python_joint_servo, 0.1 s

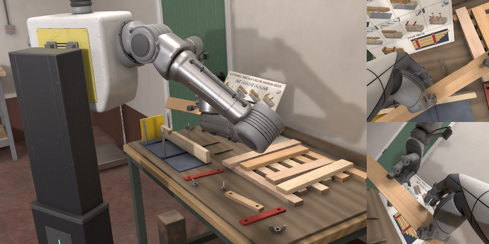R joints -3 59 -44 132 -42 -42 83, 491 -230 243, 62 13 -77, 74 24 63, 54, tips 13 16 134, 25 86 135, 7 86 136, -11 86 132. L joints 66 19 -64 97 65 -90 75, 553 -96 237, -54 -1 -84, -83 20 52, 13, tips 16 -35 134, 25 -64 135, 7 -64 135, -11 -63 132. Torso joints 889. Base. Camera -906 -996 716, 79 54 -31, 54 -84 -8
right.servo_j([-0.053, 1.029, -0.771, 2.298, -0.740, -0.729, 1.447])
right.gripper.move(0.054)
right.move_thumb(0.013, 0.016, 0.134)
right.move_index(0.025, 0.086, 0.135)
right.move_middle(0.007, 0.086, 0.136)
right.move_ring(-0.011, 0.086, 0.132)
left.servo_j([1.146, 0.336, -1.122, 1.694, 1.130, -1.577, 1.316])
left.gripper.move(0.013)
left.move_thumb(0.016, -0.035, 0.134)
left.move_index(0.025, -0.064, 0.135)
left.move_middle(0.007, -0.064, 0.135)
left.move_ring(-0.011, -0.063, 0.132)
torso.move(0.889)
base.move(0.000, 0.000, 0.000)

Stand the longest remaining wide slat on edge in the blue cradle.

right.servo_j([0.093, 1.326, -0.836, 2.336, -0.397, -0.535, 1.378])
right.move_index(0.024, 0.085, 0.135)
left.servo_j([1.043, 0.495, -1.159, 1.939, 0.932, -1.481, 1.279])
left.gripper.move(0.000)
left.move_thumb(0.017, -0.059, 0.125)
left.move_index(0.023, -0.051, 0.130)
left.move_middle(0.006, -0.058, 0.132)
left.move_ring(-0.011, -0.057, 0.129)
